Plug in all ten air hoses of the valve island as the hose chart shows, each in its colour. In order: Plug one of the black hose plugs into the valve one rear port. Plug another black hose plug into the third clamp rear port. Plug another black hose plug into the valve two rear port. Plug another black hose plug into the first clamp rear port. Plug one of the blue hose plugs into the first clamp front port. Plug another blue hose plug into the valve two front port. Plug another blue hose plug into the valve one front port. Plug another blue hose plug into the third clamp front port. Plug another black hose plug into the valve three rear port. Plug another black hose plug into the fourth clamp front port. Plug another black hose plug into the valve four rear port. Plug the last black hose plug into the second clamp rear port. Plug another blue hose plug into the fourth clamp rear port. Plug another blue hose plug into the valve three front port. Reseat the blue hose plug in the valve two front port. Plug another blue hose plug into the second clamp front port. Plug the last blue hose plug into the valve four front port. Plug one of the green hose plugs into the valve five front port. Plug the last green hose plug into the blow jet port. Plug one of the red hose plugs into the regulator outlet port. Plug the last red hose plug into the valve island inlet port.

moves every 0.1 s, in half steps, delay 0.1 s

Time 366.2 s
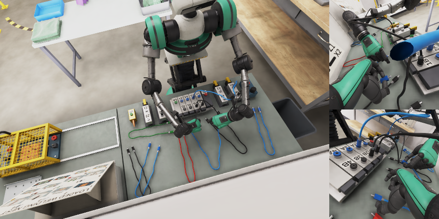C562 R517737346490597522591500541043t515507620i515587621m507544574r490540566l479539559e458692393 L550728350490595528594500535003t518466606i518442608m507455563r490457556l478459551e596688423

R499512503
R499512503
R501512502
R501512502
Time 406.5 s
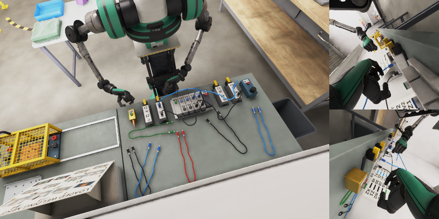C562 R411715374533524409594498533011t518528606i518566608m506543574r490540566l478540559e342644462 L480718391497516401600501497012t517472607i517434608m507457574r490460566l479461560e539675506

B499465500
B499472500
B499480500
B500488500
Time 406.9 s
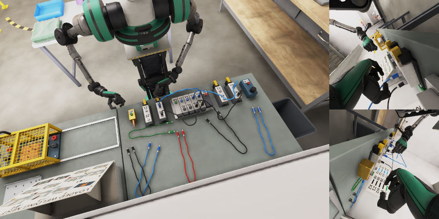C562 R398715371533524409594498534011t518528606i518566608m506543574r490540566l478540559e331644459 L467718388497516401600501498012t517472607i517434608m507457574r490460566l479461560e528675503

hold
B500499500
B500498500
B500497500
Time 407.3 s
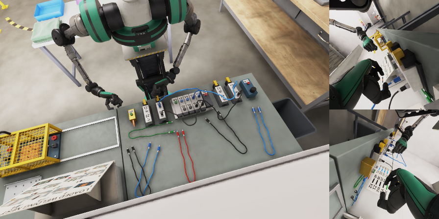C562 R397715370533524409594499534011t518528606i518566608m506543574r490540566l478540559e329644459 L466718387497516401600502498012t517472607i517434608m507457574r490460566l479461560e526675503

B500497500
B500496500
B500494500
B500494500
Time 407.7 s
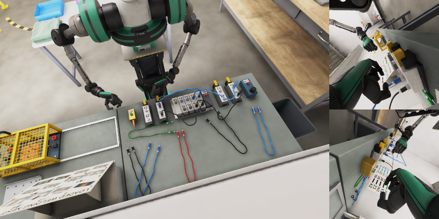C562 R395715370533524409594498533011t518528606i518566608m506543574r490540566l478540559e327644458 L464718387497516401600501497012t517472607i517434608m507457574r490460566l479461560e524675502

B500493500
B500492500
B499491500
R497500499 B499491500
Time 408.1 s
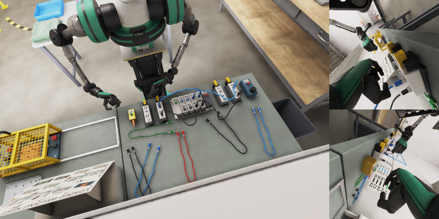C562 R392715369533524409594499533011t518528606i518566608m506543574r490540566l478540559e325644458 L462718386497516401600502497012t517472607i517434608m507457574r490460566l479461560e521675501

B500490500
B500490500
B500489500
B500489500
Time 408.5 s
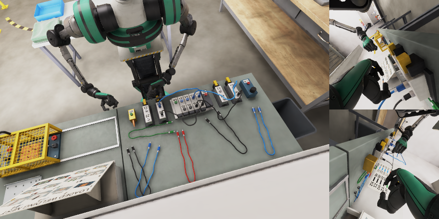C562 R389715369533524409594499533011t518528606i518566608m506543574r490540566l478540559e322644457 L458718385497516401600502497012t517472607i517434608m507457574r490460566l479461560e519675501

B500488500
B499489500
B499488500
B500488500
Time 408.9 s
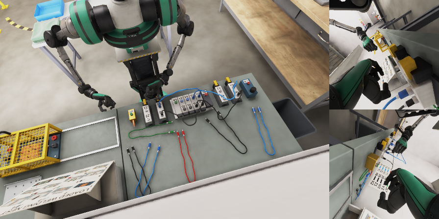C562 R383715367533524409594498533011t518528606i518566608m506543574r490540566l478540559e316644456 L453718384497516401600501497012t517472607i517434608m507457574r490460566l479461560e513675500

B500488500
B500489500
B500489500
B500489500
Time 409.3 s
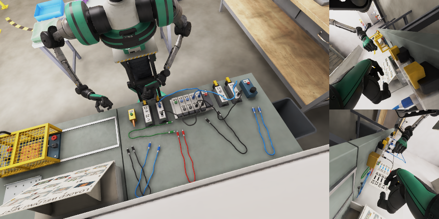C562 R379715366533524409594499533011t518528606i518566608m506543574r490540566l478540559e312644454 L448718383497516401600501497012t517472607i517434608m507457574r490460566l479461560e508675498

B499490500
B499490500
B500491500
B500492500
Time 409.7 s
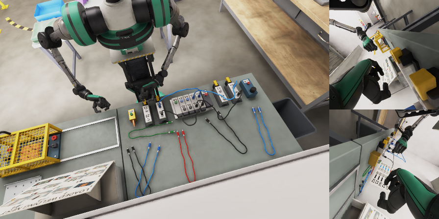C562 R375715366533524409594499533011t518528606i518566608m506543574r490540566l478540559e308644454 L444718382497516401600502497012t517472607i517434608m507457574r490460566l479461560e504675498

B500493500
B500493500
B500494500
B500495500
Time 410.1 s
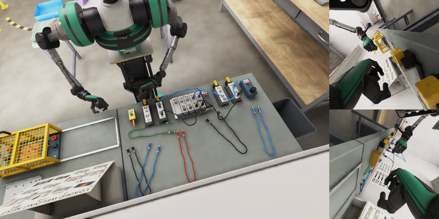C562 R372715365533524409594499533011t518528606i518566608m506543574r490540566l478540559e305644453 L442718382497516401600502497012t517472607i517434608m507457574r490460566l479461560e502675497

B500495500
hold
B500498500
hold
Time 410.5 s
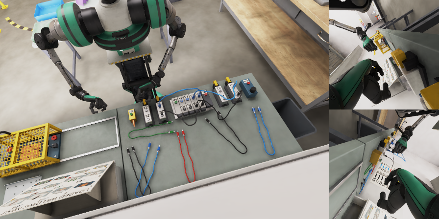C562 R370715364533524409594498533011t518528606i518566608m506543574r490540566l478540559e304644453 L440718381497516401600501497012t517472607i517434608m507457574r490460566l479461560e501675497

hold
hold
hold
hold
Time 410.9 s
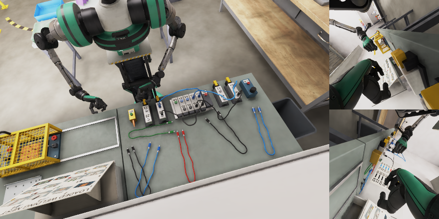C562 R371715364533524409594499533011t518528606i518566608m506543574r490540566l478540559e304644453 L440718381497516401600502497012t517472607i517434608m507457574r490460566l479461560e500675496

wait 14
B499499500
B495495500
B488490500
B483486500
B485487500
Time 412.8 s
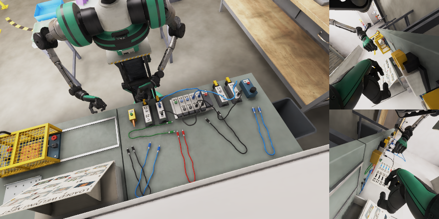C562 R368715366533524409594499533011t518528606i518566608m506543574r490540566l478540559e299644456 L438718383497516401600502497012t517472607i517434608m507457574r490460566l479461560e496675499

B492492500
B498497500
B500497500
B500495500
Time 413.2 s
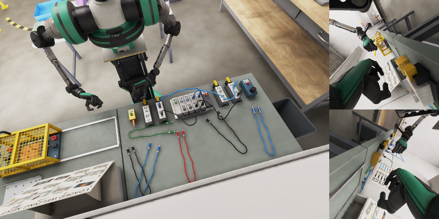C562 R363715369533524409594498533011t518528606i518566608m506543574r490540566l478540559e296644457 L432718386497515401600501498012t517472607i517434608m507457574r490460566l479461560e493675501

B500493500
B500491500
B500489500
B500489500
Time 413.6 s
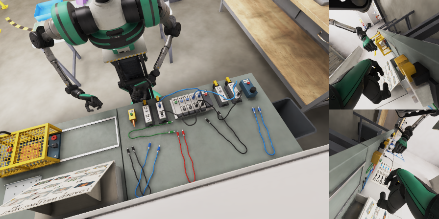C562 R361715368533524409594499533011t518528606i518566608m506543574r490540566l478540559e293644456 L430718385497515401600501497012t517472607i517434608m507457574r490460566l479461560e490675500

B500490500
B500491500
B500492500
B500494500
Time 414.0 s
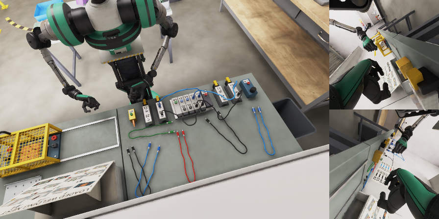C562 R357715367533524409594499533011t518528606i518566608m506543574r490540566l478540559e290644455 L426718384497516401600502498012t517472607i517434608m507457574r490460566l479461560e486675499

hold
hold
hold
hold
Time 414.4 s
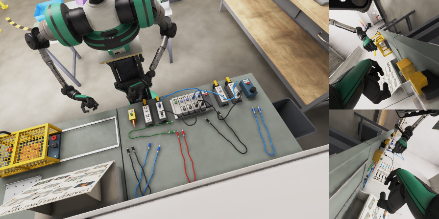C562 R355715367533524409594498533011t518528606i518566608m506543574r490540566l478540559e289644455 L425718384497516401600501497012t517472607i517434608m507457574r490460566l479461560e486675499

hold
hold
hold
hold
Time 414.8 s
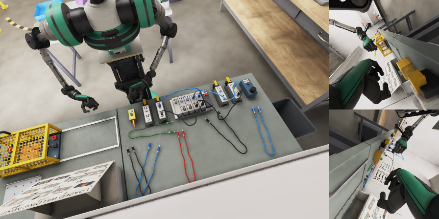C562 R356715367533524409594499533011t518528606i518566608m506543574r490540566l478540559e289644455 L425718384497516401600502497012t517472607i517434608m507457574r490460566l479461560e486675499

hold
hold
hold
hold
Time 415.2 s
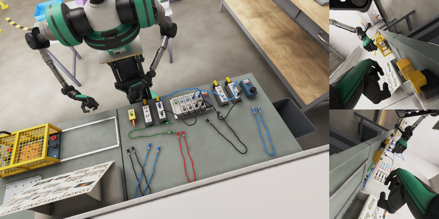C562 R356715367533524409594499533011t518528606i518566608m506543574r490540566l478540559e289644455 L425718384497516401600502497012t517472607i517434608m507457574r490460566l479461560e486675499

hold
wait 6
B497498500
B490493500
B484489500
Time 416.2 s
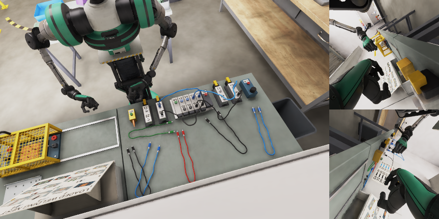C562 R355715367533524409594499533011t518528606i518566608m506543574r490540566l478540559e287644456 L425718384497516401600502497012t517472607i517434608m507457574r490460566l479461560e484675500

B484489500
B491493500
B497491500
B500483500
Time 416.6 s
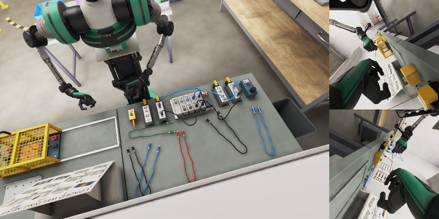C562 R349715372533523409594498533011t518528606i518566608m506543574r490540566l478540559e283644459 L418717389497515401600501497012t517472607i517434608m507457574r490460566l479461560e480675503

B500472500
B501465500
B500464500
B500470500
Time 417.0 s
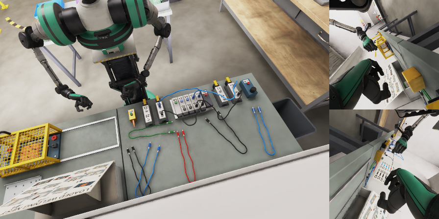C562 R340715368533524409594499533011t518528606i518566608m506543574r490540566l478540559e271644456 L409718385497516401600502497012t517472607i517434608m507457574r490460566l479461560e468675500

B499482500
hold
hold
hold
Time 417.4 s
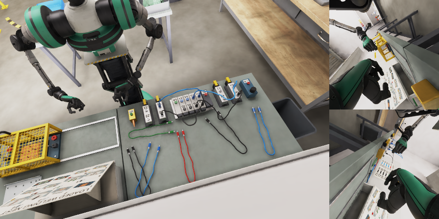C562 R333715367533524409594498534011t518528606i518566608m506543574r490540566l478540559e266644455 L402718383497516401600501498012t517472607i517434608m507457574r490460566l479461560e463675499

hold
hold
hold
hold
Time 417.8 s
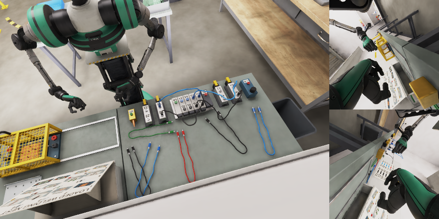C562 R333715367533524409594498533011t518528606i518566608m506543574r490540566l478540559e266644455 L402718384497516401600501497012t517472607i517434608m507457574r490460566l479461560e463675499

hold
hold
hold
R506496491505504497500 L504494495507498503500
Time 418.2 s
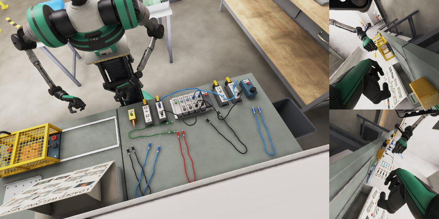C562 R334715367533524409594499533011t518528606i518566608m506543574r490540566l478540559e266644455 L403718384497516401600502497012t517472607i517434608m507457574r490460566l479461560e463675499

R515490483513506494500 L510486490513494505500
R528484473520510491500 L519478482523490508500
R539480468526512489500 L524474478530488511500
R544480465528514488500 L530472477534488513500
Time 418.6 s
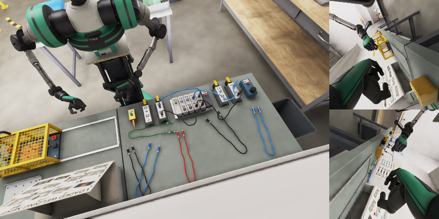C562 R337713363529531410596491528011t518528606i518566608m506543574r490540566l478540559e266644452 L405715381501526404600506503012t517472607i517434608m507457574r490460566l479461560e474673493

R546480465527514486500 L530474479532488514500
R546482465527516486500 L528478481531488513500
R548484467529516485500 L526480482532488512500
R549486466530514487500 L528482481532488512500
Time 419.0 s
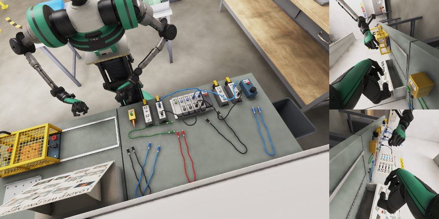C562 R346710356524546414596478515011t518528606i518566608m506543574r490540566l478540559e266647446 L411711378506547412598513513012t517472607i517434608m507457574r490460566l479461560e489666480

R553488463528514488500 L528486481534488513500
R554490462528514488500 L528490481532488512500
R555492464527514486500 L529492482534490510500
R557492463528512488500 L529492482536494507500
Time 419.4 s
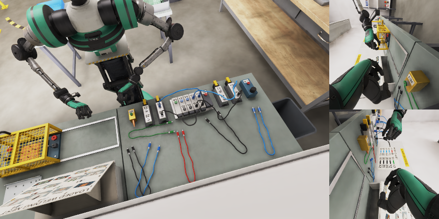C562 R357709349520561423595468500011t518528606i518566608m506543574r490540566l478540559e269653437 L417710374508567426595517525012t517472607i517434608m507457574r490460566l479461560e497658469

R560494463528510491500 L529494482538498505500
R563496461527504501500 L529494482537500504500
R565498460527498511500 L529496482538500505500
R566498459529496517500e534498388 L529496482538500505500
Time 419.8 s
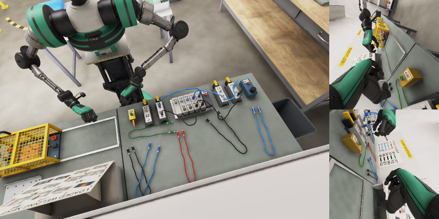C562 R369708342518573435594467488011t518528606i518566608m506543574r490540566l478540559e274657421 L423709372507583445594513531012t517472607i517434608m507457574r490460566l479461560e503648458

R571502458530494518500 L529498482538498505500
R576504459530492518500 L529498485538498505500
R579504460528492519500 L527498486538498505500
R583506462529492517500 L526498485538500505500
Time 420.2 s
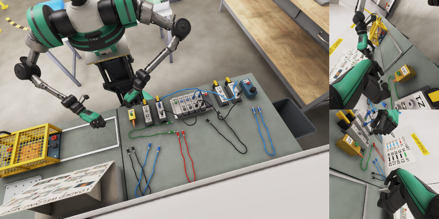C562 R383710334509587451597482486011t518528606i518566608m506543574r490540566l478540559e286659401 L429710369504595468594508535012t517472607i517434608m507457574r490460566l479461560e505642450

R584508463529492517500 L527498486538500505500
R578508468525494515500 L524498488532500504500
R565508474519496514500 L520498491528498502500
R547506480514496510500 L514498493521498502500
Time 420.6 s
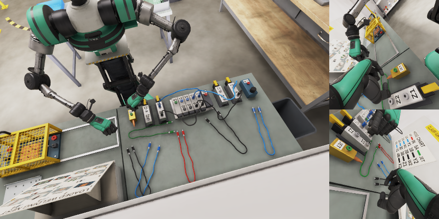C562 R399712328501595468599496489011t518528606i518566608m506543574r490540566l478540559e306661387 L434710368501600491593502536012t517472607i517434608m507457574r490460566l479461560e503641444

R532502487509498506500 L509498496514500503500
R515500494
L500500500503500501500
R499500498500500500500
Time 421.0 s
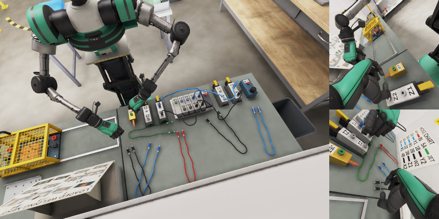C562 R405713326497596474600500490011t518528606i518566608m506543574r490540566l478540559e312661385 L435709367500600499593501536012t517472607i517434608m507457574r490460566l479461560e502642442

R500498500
hold
hold
hold
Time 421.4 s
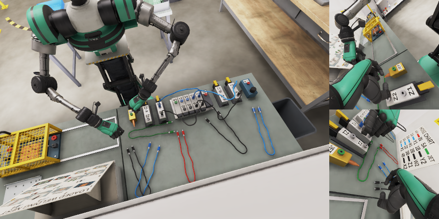C562 R405713326497597474600500490011t518528606i518566608m506543574r490540566l478540559e312661384 L435710367499600500593500536012t517472607i517434608m507457574r490460566l479461560e502642442

Re498510501 Le503500498
L500498500
R500500500e498518497 Le504510499
Re495516493 Le506514501
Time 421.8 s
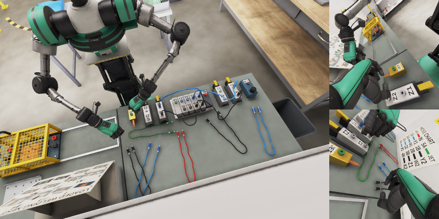C562 R405713326497597474600500490011t518528606i518566608m506543574r490540566l478540559e312663384 L436709367500600500593500536012t517472607i517434608m507457574r490460566l479461560e503642442

R500498500e495522493 Le506520501
Re494522492 L500496500e506520501
Re494524492 Le507520500
Re493528490 Le507524500
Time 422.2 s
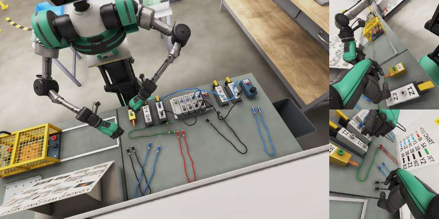C562 R405713326497596474600500490011t518528606i518566608m506543574r490540566l478540559e311667383 L436710367500600500593501536012t517472607i517434608m507457574r490460566l479461560e504646442

Re495530489 Le507526500
Re495532486 Le509528499
Re495534486 L500496500e509530499
Re495536486 Le509532499
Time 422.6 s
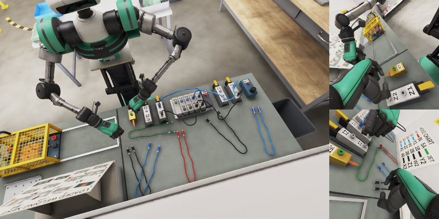C562 R405713326497596474600500490011t518528606i518566608m506543574r490540566l478540559e310674381 L436710367500600500593500536012t517472607i517434608m507457574r490460566l479461560e506652442

R500496500e497534485 Le508532497
Re497534485 Le508532497
Re499534484 Le507532495
Re499534484 Le508532494
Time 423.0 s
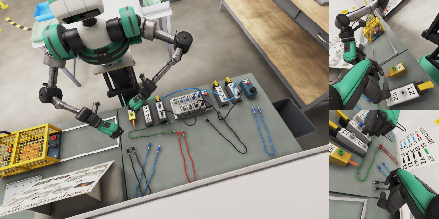C562 R405713326497596474600500490011t518528606i518566608m506543574r490540566l478540559e309681378 L436709367500600500593500536012t517472607i517434608m507457574r490460566l479461560e507658441

Re500534483 Le507532493
Re500534483 Le507532493
Re502534482 Le507534493
Re502534482 Le507534493
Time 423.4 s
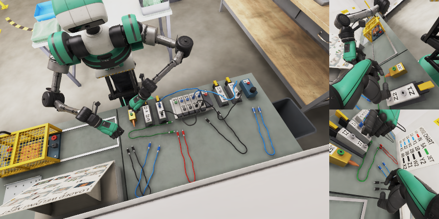C562 R405713326497596474600500490011t518528606i518566608m506543574r490540566l478540559e309688374 L436709367500600500593500536012t517472607i517434608m507457574r490460566l479461560e509665440

Re502534482 Le506534491
Re504532481 L500500500e506532491
Re504532481 Le506532488
R500500500e504534478 Le506534488
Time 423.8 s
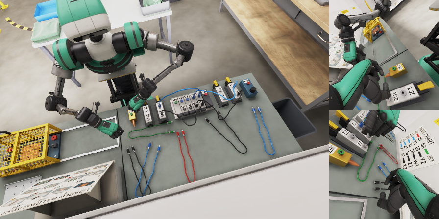C562 R405713326497596474600500490011t518528606i518566608m506543574r490540566l478540559e310694370 L436709367500600500593500536012t517472607i517434608m507457574r490460566l479461560e510671439

Re506536477 Le505536487
Re506536477 Le505536487
Re506528481 L500500500e504530488
R500500500e504522485 Le502524489
